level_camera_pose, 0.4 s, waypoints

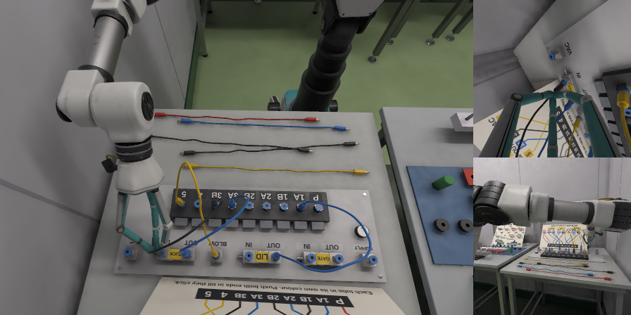R -181 552 60, 1 74 -67, 83 37 42, 0, tips 0 -3 200, 2 5 200, -5 5 201. Base. Camera 654, -1 90 43, 100 1 0
R455638265501574433583537542000t500500500i500500500m500500500 B500500500

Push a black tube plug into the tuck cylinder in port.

R455640265501574433583537542040t500526488i471480483m531480482
